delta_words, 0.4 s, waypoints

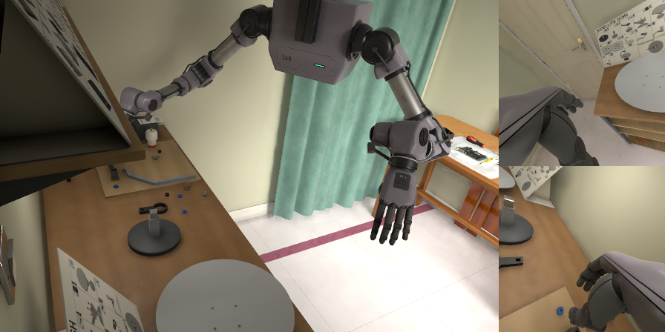R -423 711 1221, 0 100 0, -51 0 -86, 36, tips 15 23 124, 23 73 125, 5 74 124, -11 40 65, -27 38 59. L 370 551 723, 0 100 0, 35 0 94, 96, tips 15 12 123, 26 -105 124, 5 -106 125, -16 -106 122, -40 -102 103. Base. Camera 857, 4 50 86, 100 -9 0

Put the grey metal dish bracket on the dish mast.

R left 87 down 19 away 141 cw 25 open 2t500498501i500501500m500500500r500500501l500500500 L right 0 tipaway 0 B500500500
